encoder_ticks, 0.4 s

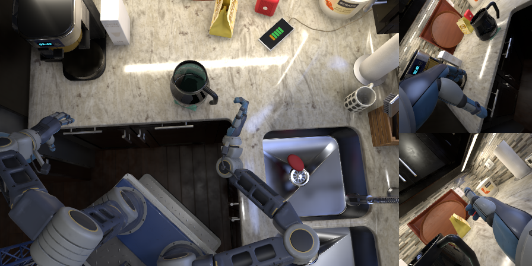R joints 39 86 69 126 142 60 -146, 702 105 1063, 27 94 19, 95 -30 11, 0, tips 54 80 67, 19 67 88, 4 70 93, -11 65 89. L joints 79 -11 -16 133 40 58 -103, 272 407 1138, 0 0 -100, -97 -24 0, 81, tips 12 11 103, 18 -89 104, 3 -89 105, -11 -91 102. Torso joints 564. Camera 414 -28 2110, 14 13 -98, 67 -75 0
2493,3021,2828,3479,3667,2731,383,0,54,80,67,19,67,88,4,70,93,-11,65,89,2945,1921,1861,3559,2505,2712,876,81,12,11,103,18,-89,104,3,-89,105,-11,-91,102,564

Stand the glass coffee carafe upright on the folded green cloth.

2543,2945,2844,3508,3722,2683,392,0,54,81,67,20,68,88,4,71,94,-11,65,89,2945,1919,1862,3557,2503,2715,881,80,13,11,103,18,-90,104,3,-89,105,-11,-90,102,562
